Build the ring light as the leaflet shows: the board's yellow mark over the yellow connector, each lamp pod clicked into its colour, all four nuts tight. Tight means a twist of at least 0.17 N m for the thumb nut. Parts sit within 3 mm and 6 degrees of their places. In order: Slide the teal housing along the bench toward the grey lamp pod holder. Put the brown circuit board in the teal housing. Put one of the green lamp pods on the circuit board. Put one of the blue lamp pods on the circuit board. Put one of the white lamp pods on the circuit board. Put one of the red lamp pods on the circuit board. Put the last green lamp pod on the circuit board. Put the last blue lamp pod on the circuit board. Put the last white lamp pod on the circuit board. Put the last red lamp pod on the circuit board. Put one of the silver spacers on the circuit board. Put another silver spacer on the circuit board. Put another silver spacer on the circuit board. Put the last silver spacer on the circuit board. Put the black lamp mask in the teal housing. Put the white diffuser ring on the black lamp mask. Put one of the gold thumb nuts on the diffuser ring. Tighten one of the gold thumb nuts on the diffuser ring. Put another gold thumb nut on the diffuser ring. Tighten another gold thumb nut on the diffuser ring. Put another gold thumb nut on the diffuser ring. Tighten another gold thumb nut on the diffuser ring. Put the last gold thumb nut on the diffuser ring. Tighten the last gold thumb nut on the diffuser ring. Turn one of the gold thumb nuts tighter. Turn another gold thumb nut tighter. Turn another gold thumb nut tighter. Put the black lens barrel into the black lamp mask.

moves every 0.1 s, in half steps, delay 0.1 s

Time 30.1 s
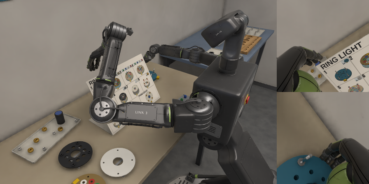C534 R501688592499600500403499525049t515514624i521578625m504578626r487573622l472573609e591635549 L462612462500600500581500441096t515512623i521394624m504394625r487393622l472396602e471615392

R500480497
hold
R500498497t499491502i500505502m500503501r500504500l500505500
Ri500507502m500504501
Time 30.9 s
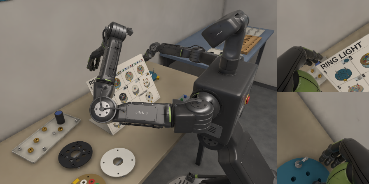C534 R501685592499600500403499525041t514519625i521575626m504575626r487576621l472577609e591634550 L462612462500600500581500441096t515512623i521394624m504394625r487393622l472396602e471615392

hold
Rt499487500l503500501
Rt498487502l502511498
Rt497486501l502511498
Rt497487500l500511498
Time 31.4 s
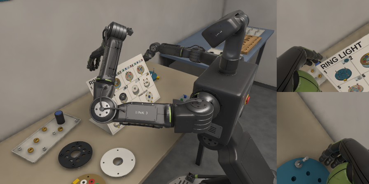C534 R501685592499600500403499525053t513507626i521575626m504575626r487576621l474583609e591634550 L462612462500600500581500441096t515512623i521394624m504394625r487393622l472396602e471615392

Rt497485497l500508498
Rt498487497l500507498
Rl500507498
hold
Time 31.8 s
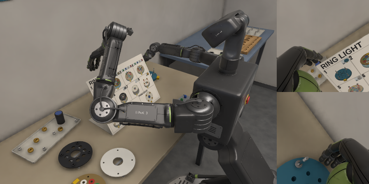C534 R501685592499600500403499525069t510490623i521575626m504575626r487576621l474594606e591634550 L462612462500600500581500441096t515512623i521394624m504394625r487393622l472396602e471615392

Rl499505498
Rl499506497
hold
hold
R499498498l500502499
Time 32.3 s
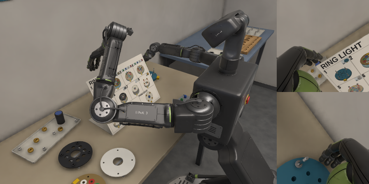C534 R501685592499600500403499525071t510489623i521575626m504575626r487576621l472603603e591634550 L462612462500600500581500441096t515512623i521394624m504394625r487393622l472396602e471615392

R494498499501500502500
R492498499502500503500
R492498499502500503500
R493498500501500504500
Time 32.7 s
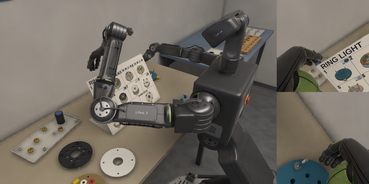C534 R500686592498600501403498525071t510488623i521575626m504575626r487576621l472604602e590635549 L462612462500600500581500441096t515512623i521394624m504394625r487393622l472396602e471615392

R491500501
R491500501501500502500
R490500500502500503500
R496500501
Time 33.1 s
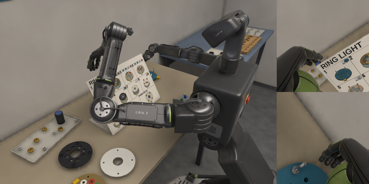C534 R497686593496600501403496525071t510488623i521575626m504575626r487576621l472604602e588635549 L462612462500600500581500441096t515512623i521394624m504394625r487393622l472396602e471615392

R499502498
R499502498
R499504498
R499504498
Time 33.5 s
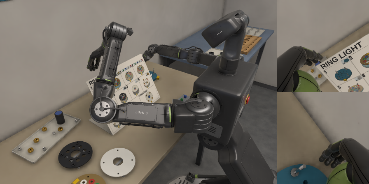C534 R496687593495600502403495525071t510488623i521575626m504575626r487576621l472604602e587636548 L462612462500600500581500441096t515512623i521394624m504394625r487393622l472396602e471615392

R500504497
R503504498
R503504498
R503504498
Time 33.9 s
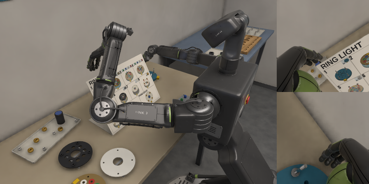C534 R496688593495600502403495525072t510488623i521575626m504575626r487576621l472604602e586636548 L462612462500600500581500441096t515512623i521394624m504394625r487393622l472396602e471615392

R502504496
R502504496
R502502499
R502502499
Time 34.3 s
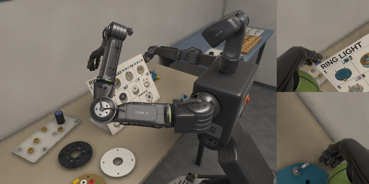C534 R496690593495600502403495525072t509488622i521575626m504575626r487576621l472604602e586637547 L462612462500600501581500441096t515512623i521394624m504394625r487393622l472396602e471615392

R503498498t501502501
Rt501503501
R502498499t501504501
Rt501504501
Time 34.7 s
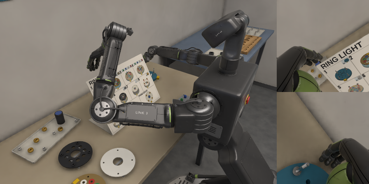C534 R496690593495600502403495525071t509489623i521575626m504575626r487576621l472604602e586637547 L462612462500600501581500441096t515512623i521394624m504394625r487393622l472396602e471615392

Rt501505501
Rt501504501
Rt501506502i500493500m500493500r500493500
Rt501504501i501491499m500491498r499490499
Rt501505501i501488497m500489496r499489497
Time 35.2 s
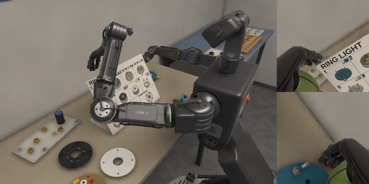C534 R496690593495600502403495525067t510490623i521571626m504571626r487572621l472604602e586637547 L462612462500600501581500441096t515512623i521394624m504394625r487393622l472396602e471615392

Rt503513502i501488497m500489496r500489497
Rt505525503i500489496m500489495r501489496
Rt506530503i499489496m501490495r501490496
Rt506530502i499489496m501490495r501490495
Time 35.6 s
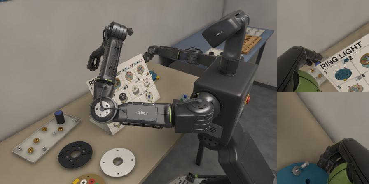C534 R497689593496600502403495525051t511493623i522560623m504558620r487558617l472604602e586637547 L462612462500600501581500441096t515512623i521394624m504394625r487393622l472396602e471615392

Rt505530501m501490494r501490495
Rr501491494
Rr501491494
R499500496r501492493
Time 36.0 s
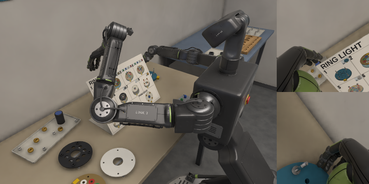C534 R496689593496600502403495525049t513494624i523559623m505558620r489545610l472604602e586637547 L462612462500600500581500441096t515512623i521394624m504394625r487393622l472396602e471615392

Rt503529501r502492493
hold
hold
R499498496
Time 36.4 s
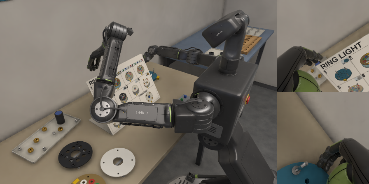C534 R496689593496600502403495525049t514494624i523559623m505558620r491536602l472604602e586637547 L462612462500600500581500441096t515512623i521394624m504394625r487393622l472396602e471615392

hold
R499496496
hold
R499494496
R499492496
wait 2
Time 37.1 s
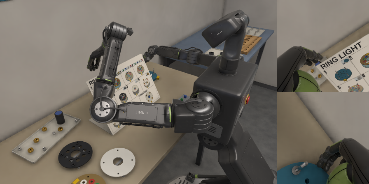C534 R496689593495600502403495525048t514495624i523559623m505558620r491536602l472604602e587637548 L462612462500600500581500441096t515512623i521394624m504394625r487393622l472396602e471615392

R500492497
hold
hold
hold
R500492497
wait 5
R500494497500500497500
R500496497498500494500
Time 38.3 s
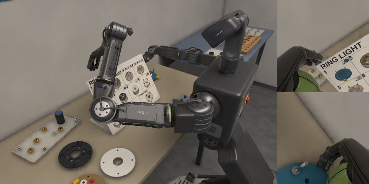C534 R496689593495600502403494525048t514496624i523559623m505558620r491536602l472604602e587637548 L462612462500600500581500441096t515512623i521394624m504394625r487393622l472396602e471615392

R499498496499500491500
R501500494499500491500
R504500495497500492500
R507500493
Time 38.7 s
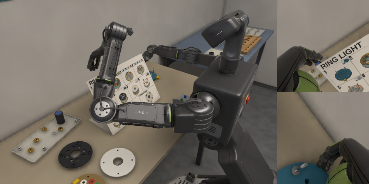C534 R496689593499600501403499525048t515496624i523559623m505558619r491536602l472604602e584636547 L462612462500600500581500441096t515512623i521394624m504394625r487393622l472396602e471615392

R509498491
R511498492
R514498492500500497500
R514500492
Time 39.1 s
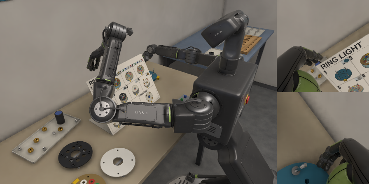C534 R497689593500600500403500525047t514496624i523559623m505558619r491536602l472604602e584636547 L462612462500600500581500441096t515512623i521394624m504394625r487393622l472396602e471615392

R514500492
R514500495
R514500495
R514500495
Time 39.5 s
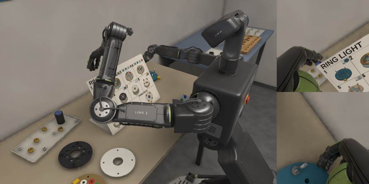C534 R498689592500600500403500525047t515497624i523560623m505559620r491536602l472604602e587636548 L462612462500600500581500441096t515512623i521394624m504394625r487393622l472396602e471615392

R515502497
R515502497
hold
hold
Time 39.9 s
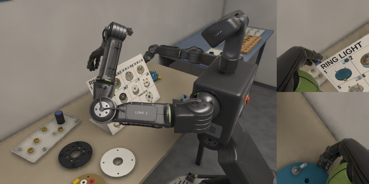C534 R500689591500600500403500525047t515498624i523560623m505559620r491536602l472604602e589636549 L462612462500600501581500441096t515512623i521394624m504394625r487393622l472396602e471615392

hold
R509504496499500496500
R514506495
R518506495498500494500
R520510493500500493500r500495494
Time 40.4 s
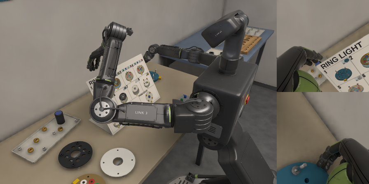C534 R500688591501600500403501525045t515500625i523560623m505560621r491536602l472604602e589636549 L462612462500600501581500441096t515512623i521394624m504394625r487393622l472396602e471615392

R526514492500500493500t503521500m500486492
R532516490t503513499m500495497r500497494
R538516488t502510499i498485494r500499496
R543516484t502509499i498483494r500500496
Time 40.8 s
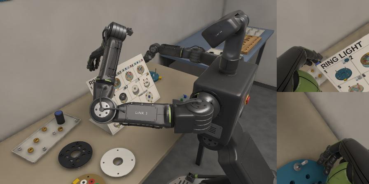C534 R503687590503600500403503526027t516515625i523565625m505548614r491532596l472604602e592635550 L462612462500600501581500441096t515512623i521394624m504394625r487393622l472396602e471615392

R546516485t502511499i498484495r500500496
R546516485t503513498r500500496
R544518486
R545518488
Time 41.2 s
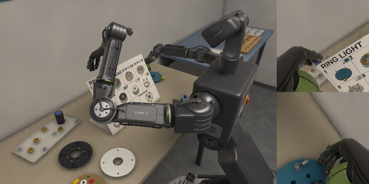C534 R509687587503600500403502525025t516518625i523567625m505548614r491532591l472604602e601636552 L462612462500600501581500441096t515512623i521394624m504394625r487393622l472396602e471615392

R547518487
R547520487
R546518485
R546518485e534496503
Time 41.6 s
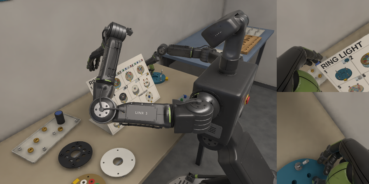C534 R516687585503600500403502525017t518527623i523568626m505548614r491532590l472604602e609636553 L462612462500600501581500441096t515512623i521394624m504394625r487393622l472396602e471615392

R547518487
R547518487
R546520485
R546520485
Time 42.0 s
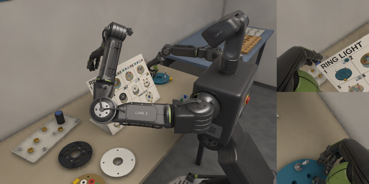C534 R522687582503600500403503525016t518527623i523567625m505548614r491532590l472604602e617635553 L462612462500600501581500441096t515512623i521394624m504394625r487393622l472396602e471615392

R546518485
R546518485
R544518483
R543516484
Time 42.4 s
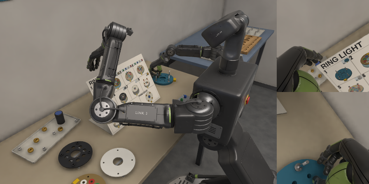C534 R529687580503600500403502525015t518527623i523567625m505548614r491532590l472604602e624633553 L462612462500600501581500441096t515512623i521394624m504394625r487393622l472396602e471615392

R544516486
R544516483
R544516483
R544514483
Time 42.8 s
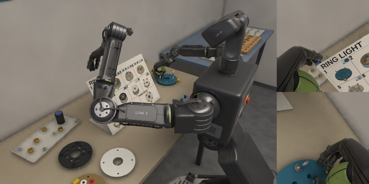C534 R535687577503600500403503525015t518527623i523567625m505548614r491532590l472604602e631632552 L462612462500600501581500441096t515512623i521394624m504394625r487393622l472396602e471615392

R546514485
R544514486
R538514488
R532516490
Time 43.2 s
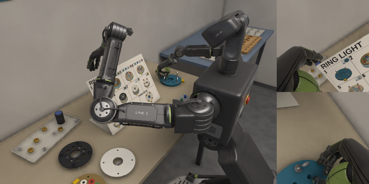C534 R542687575503600500403503525015t518528623i523566625m505548614r491532590l472604602e638630551 L462612462500600501581500441096t515512623i521394624m504394625r487393622l472396602e471615392

R523516491
hold
hold
hold
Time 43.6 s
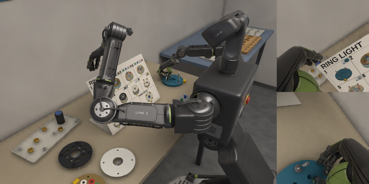C534 R544687574503600500403503525015t518528623i523566625m505548614r491532590l472604602e640629550 L462612462500600501581500441096t515512623i521394624m504394625r487393622l472396602e471615392

hold
R515508494i499491498
R514498495t500499500i500499500
R510480497499500498500t500497500i500503500m500502500r500502501
R507458500t500495500i500505500m500504501r499503502
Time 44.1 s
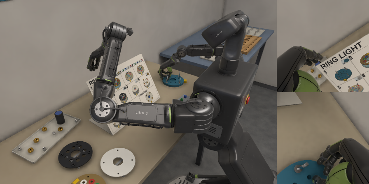C534 R546687573504600499403504525015t519528623i523567626m505548614r491532590l472604602e641629550 L462612462500600500581500441096t515512623i521394624m504394625r487393622l472396602e471615392

R503442500t499490501i500511500m501515505r498517515
R499438498501500502500t498492501i499509500m500520508r498524523
R500436493t497494501i498506500m499520508r498526521
R501436487500500503500t498497500m499514505r499521514
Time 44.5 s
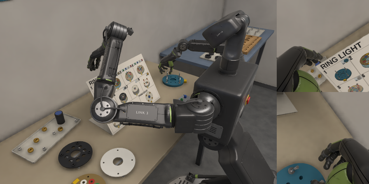C534 R546675574503600500403503525038t517518624i523577625m506566621r489551609l472604602e642626550 L462612462500600500581500441096t515512623i521394624m504394625r487393622l472396602e471615392

R502434474500498503500m499508503r499516507l500499501
R502432462500494500500t499499500m499504502r500512505l500497502e501482502
R504430453500492500500m499502501r500511503l500497502
R506428449500492500500l500494503
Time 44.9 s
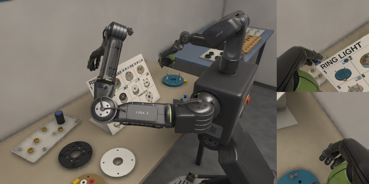C534 R546660568502600500403502522046t515516624i521577625m504577625r488572620l472603603e643623550 L462612462500600500581500441096t515512623i521394624m504394625r487393622l472396602e471615392

R508430445499492498500m500501500l500492504
R509432447499494498500l500493503
R508434445500494500500l501492503
R506434447500492500500l501492502
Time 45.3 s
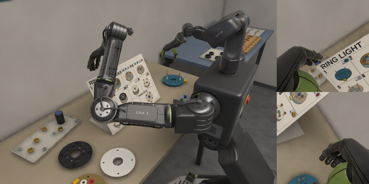C534 R548645557502600500402502517047t515516624i521577625m504578625r488578621l472594607e643620550 L462612462500600500581500441096t515512623i521394624m504394625r487393622l472396602e471615392

R506432447499492498500l500493501
R503434449499492498500l499493501
R503444456498494501500
R503456463498496501500l500495500
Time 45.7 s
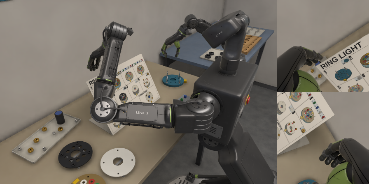C534 R549631546502600500401502511047t515516624i521578625m504578625r488578621l472584609e639618551 L462612462500600500581500441096t515512623i521394624m504394625r487393622l472396602e471615392

R503468473500496500500
R500480483
R499490491
hold
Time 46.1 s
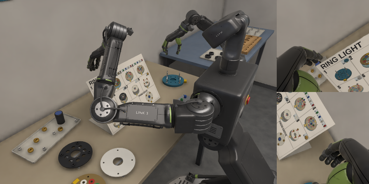C534 R549626541502600500400502509047t515516624i521578625m504578625r488578621l472580609e636616552 L462612462500600500581500441096t515512623i521394624m504394625r487393622l472396602e471615392

hold
B500499499
B497493492
B493483480
B488471466
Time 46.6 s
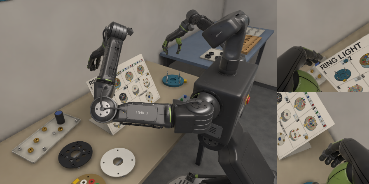C534 R550625542502600500401502510047t515516624i521578625m504578625r488578621l472580609e638616552 L463612463500600501580500440096t515512623i521394624m504394625r487393622l472396602e472615394

B483460453
R515500506498500501500 B479452444
B477448440
B477448439
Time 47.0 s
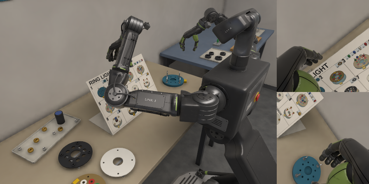C534 R582626555502600499403502524047t515516624i521578625m504578625r488578621l472580609e671616553 L485612489500600501572500430096t515512623i521394624m504394625r487393622l472396602e484615419

B478450441
B480456447
B484464457
B489474469
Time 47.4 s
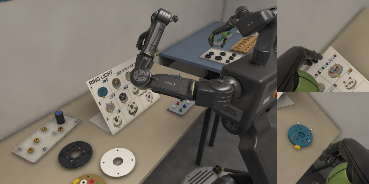C534 R627626566501600499409502540047t515516624i521578625m504578625r488578621l472580609e712616549 L520611519500600500558500419096t515512623i521394624m504394625r487393622l472396602e506615449

B495486483
hold
hold
R494498498
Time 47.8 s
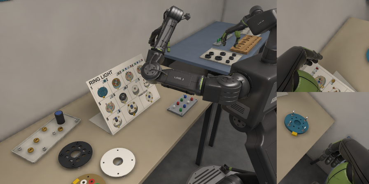C534 R643626567501600499411502546047t515516624i521578625m504578625r488578621l472580609e726616546 L532611527500600500553500415096t515512623i521394624m504394625r487393622l472396602e514615458

hold
hold
hold
hold
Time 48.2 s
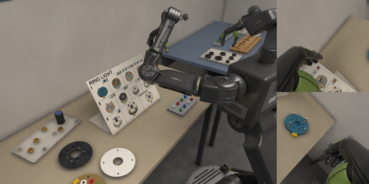C534 R641626568502600499411502546047t515516624i521578625m504578625r488578621l472580609e726616546 L531612526500600500553500415096t515512623i521394624m504394625r487393622l472396602e514615458

hold
hold
hold
Lm500501500
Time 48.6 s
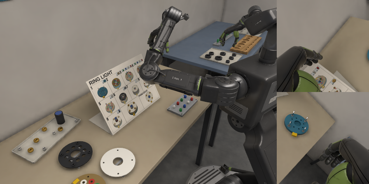C534 R641626568502600499411502546047t515516624i521578625m504578625r488578621l472580609e726616546 L531612527500600500553500415096t515512623i521394624m504394625r487393622l472396602e514615458

Li498500500m500515500r500508501l500501501
Li496500500m500547485r500538496l502520507
Li495500500m501555465r502563471l505552498
L499498497m502541453r502553450l507562471
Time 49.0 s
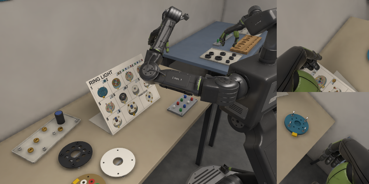C534 R641626568502600499411502546047t515516624i521578625m504578625r488578621l472580609e726616546 L532612527500600500553500415086t515512623i518395624m504428618r487420621l473409608e514615458

Li498500500m502517465r502526452l505540452
Lr501504474l502513464
Ll500500483
Lm500500498r500499497
